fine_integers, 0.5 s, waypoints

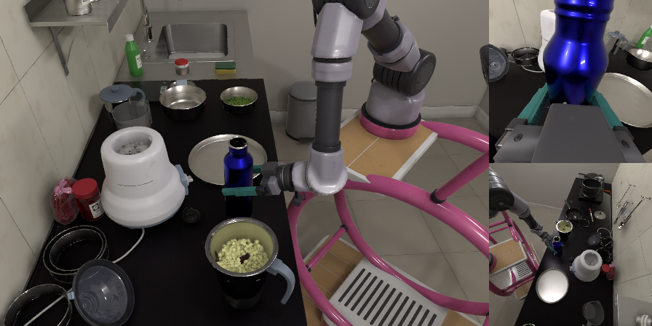R 390 439 153, 86 35 -37, 38 -93 0, 70. Camera -117 950 831, 51 -56 -65, -74 -67 0
38952,43910,15349,-23940,-4717,-16151,7038

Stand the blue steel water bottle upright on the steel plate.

37366,43854,17896,-24475,-5985,-16933,5999
